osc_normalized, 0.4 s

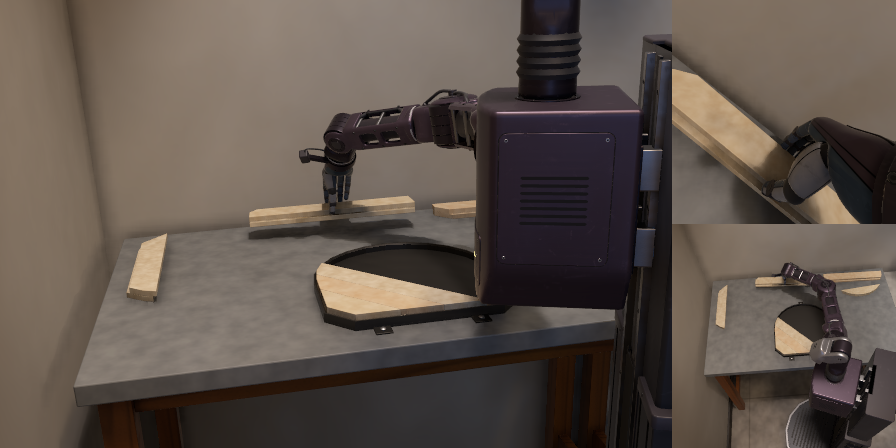R 452 -663 60, 5 2 -100, 32 -95 0, 43, tips 14 12 105, 17 68 106, 3 68 106, -11 68 102, -23 63 92. Base. Camera 104 821 527, 21 -92 -32, -98 -21 -5

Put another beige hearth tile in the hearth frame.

[-0.080, 0.105, 0.119, 0.013, -0.007, 0.230, 0.29, -0.005, 0.001, -0.006, 0.000, 0.000, 0.000, 0.000, 0.000, 0.000, 0.000, 0.000, 0.000, 0.000, 0.000, 0.000, 0.000, 0.000, 0.000]
